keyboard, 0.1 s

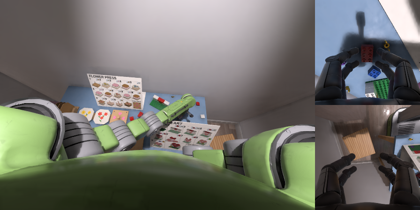R 590 638 -52, 0 100 -1, -99 0 17, 57, tips 18 -36 147, 18 37 146, -18 36 146, -18 -37 146. L 194 854 306, 0 100 0, -75 0 -66, 41, tips 18 29 147, 18 -28 146, -18 -29 147, -18 28 146. Base. Camera 1669, 0 91 42, 100 0 0

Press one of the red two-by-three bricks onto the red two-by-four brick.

L> f5
